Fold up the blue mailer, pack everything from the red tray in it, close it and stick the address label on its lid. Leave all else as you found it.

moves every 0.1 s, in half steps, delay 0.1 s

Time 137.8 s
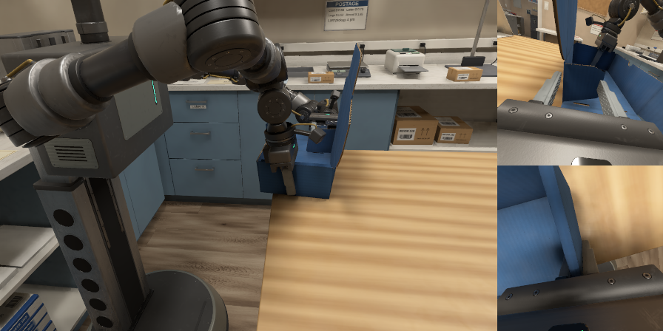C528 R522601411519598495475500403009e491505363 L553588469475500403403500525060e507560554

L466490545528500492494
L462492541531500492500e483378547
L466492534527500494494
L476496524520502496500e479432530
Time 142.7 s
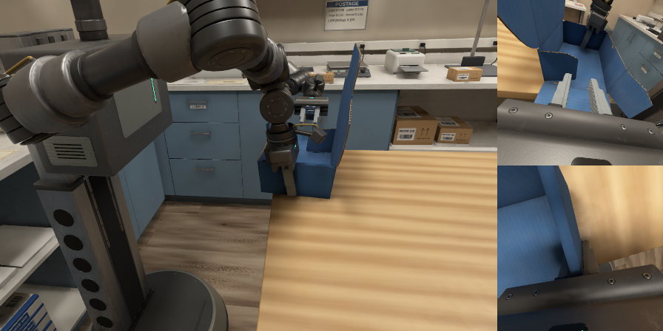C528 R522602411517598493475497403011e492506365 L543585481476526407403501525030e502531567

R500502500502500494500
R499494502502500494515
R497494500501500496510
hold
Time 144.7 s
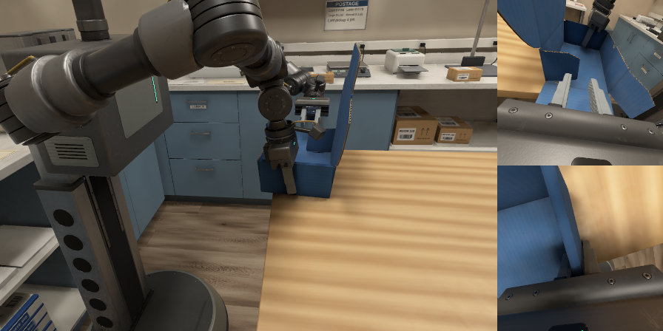C528 R522600411519598491474496403012e491504366 L543585481476526407403501525030e502531567

R501514498
R503518497
R504522495
R504524495496502502500
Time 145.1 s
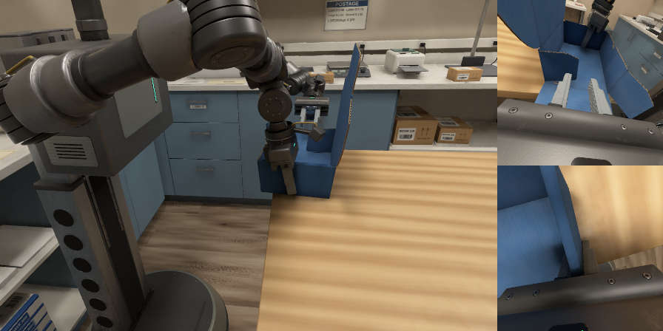C528 R522601411519598492475497403011e492505365 L543585481476526407403501525030e502531567

R504528495496502502496
R504532495496502502508
R505536494493502502508
R505540494
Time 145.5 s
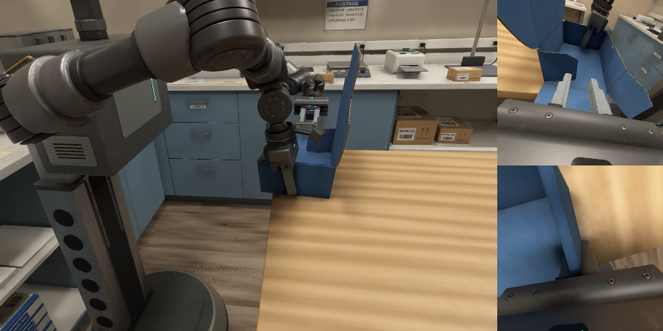C528 R522601411520598493474499403009e492506365 L542585482476526407403501525030e502531567

R507538492494500500508
R508538494
hold
hold
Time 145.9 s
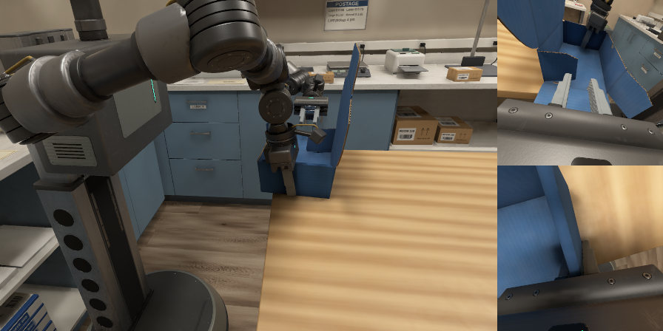C528 R522602411518598493475498403010e492506365 L542585482476526407403501525030e502531567

hold
hold
hold
hold
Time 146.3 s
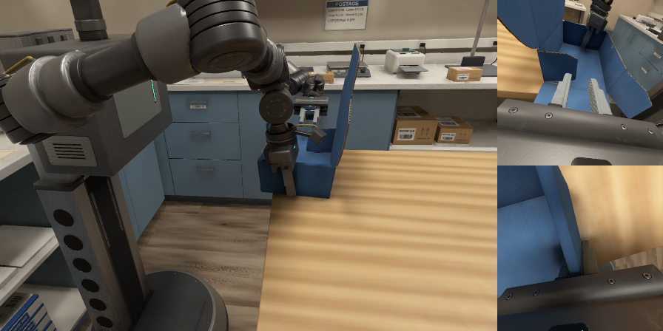C528 R522602411517598493475498403010e492507365 L542585482476526407403501525030e502531567

R508528494495502496504
R508524494
R507518495498502496500
R504512495498500496500
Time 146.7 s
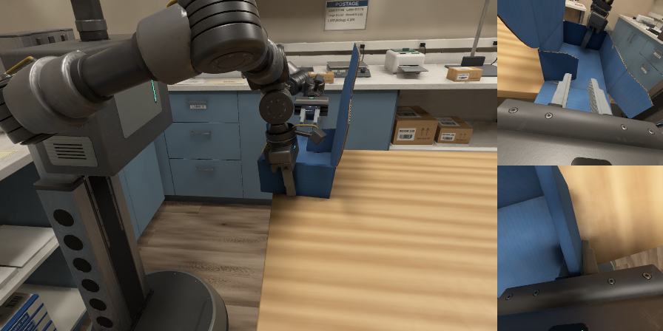C528 R522602411517598494474499403009e492506364 L543585482476526407403501525030e502531567

R504508495500500494500
R503502497e498492499
R503502497500500494500
R503502497
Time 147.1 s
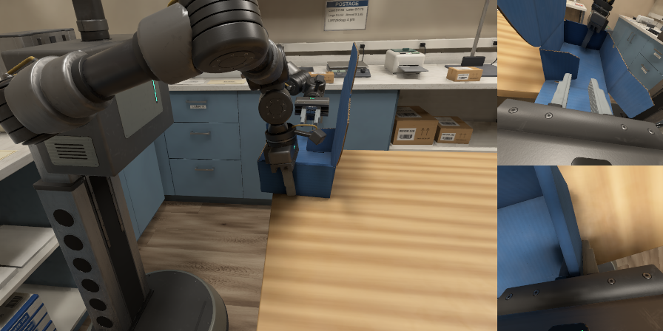C528 R522602411519598494474500403009e492506364 L543585482476526407403501525030e502531567

hold
hold
L491498498506500500503e493486505
L480492499514500499494
L466484500523502498494e481434510
